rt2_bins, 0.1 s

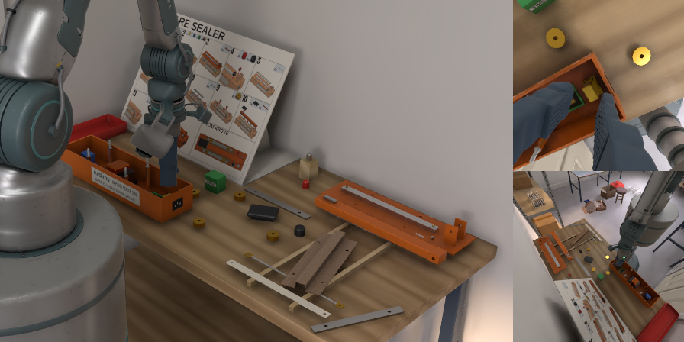R 417 185 84, 0 0 -100, -59 -80 0, 28. Base. Camera -418 -1043 895, 58 67 -47, 77 -64 4

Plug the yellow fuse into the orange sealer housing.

0 128 128 128 128 128 115 185 128 128 128
